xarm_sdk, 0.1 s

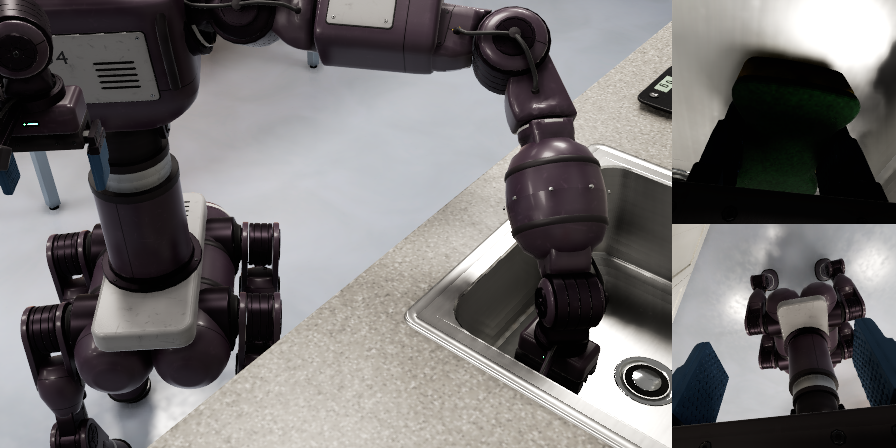R 458 19 1109, 0 0 -100, 0 -100 0, 94. L 537 634 760, 0 0 -100, -71 -71 0, 51. Camera 1215 300 1633, -77 5 -63, 7 100 -1
right.set_servo_cartesian([458.5, 18.6, 1109.3, -180.0, 0.1, 0.0])
right.set_gripper_position(850)
left.set_servo_cartesian([537.3, 634.0, 760.3, -179.9, 0.1, -45.1])
left.set_gripper_position(458)

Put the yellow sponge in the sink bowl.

right.set_servo_cartesian([458.7, 18.9, 1109.5, -180.0, 0.0, 0.0])
left.set_servo_cartesian([538.2, 634.0, 760.9, -179.9, 0.0, -45.1])
left.set_gripper_position(820)
